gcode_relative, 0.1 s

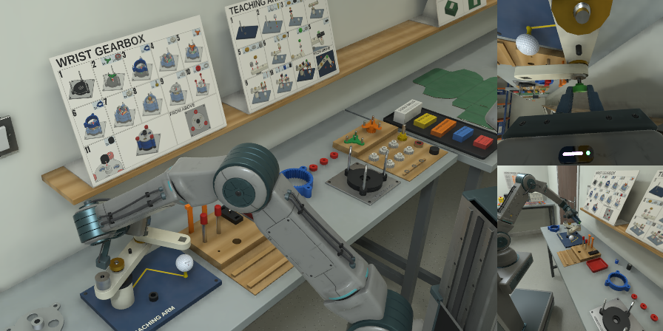R 462 -449 172, -40 -72 -57, 87 -49 0, 27. Base. Camera 473 632 989, -21 -82 -54, -97 25 0

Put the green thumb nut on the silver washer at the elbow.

G91 G1 X-0.1 Y0.0 Z-1.7 A0.0 B0.0 C0.0 S16.9
